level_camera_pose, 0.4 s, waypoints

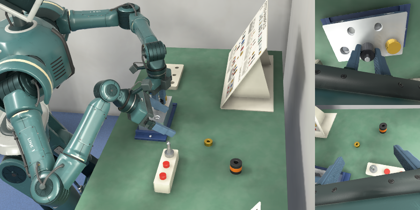R -31 764 998, 76 64 12, 15 0 -99, 110. L -60 858 1220, 0 100 0, 56 0 83, 28. Base. Camera 1799, -5 58 82, 100 8 0
R492691500576564512515500401110 L485715555500600500556500583028 B500500500

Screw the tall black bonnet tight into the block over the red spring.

L485715555500600500589500546016
